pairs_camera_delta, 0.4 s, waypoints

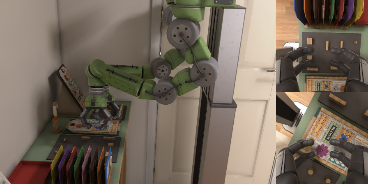R -156 147 1539, 12 99 10, -88 15 -45, 36, tips 18 -26 131, 18 26 131, -18 28 131, -18 -27 131. L -182 159 1286, -3 100 6, -100 -4 3, 37, tips 18 27 130, 18 -26 131, -18 -26 131, -18 26 131. Base. Camera 727, 2 -93 -37

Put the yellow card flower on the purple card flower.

R: position x=-31 y=-42 z=+82 rotation rx=+0.0 ry=-15.6 rz=-6.6 grip=-7 thumb thumb_x=+0 thumb_y=+2 thumb_z=-1 index index_x=+0 index_y=-5 index_z=-1 middle middle_x=+0 middle_y=-6 middle_z=-1 ring ring_x=+0 ring_y=+6 ring_z=-1 | L: position x=+0 y=+0 z=+0 grip=-1 thumb thumb_x=+0 thumb_y=-1 thumb_z=+0 index index_x=+0 index_y=+0 index_z=+0 middle middle_x=+0 middle_y=-1 middle_z=+0 ring ring_x=+0 ring_y=+1 ring_z=+0 | base forward=+0 left=+0 turn_left=+0.0
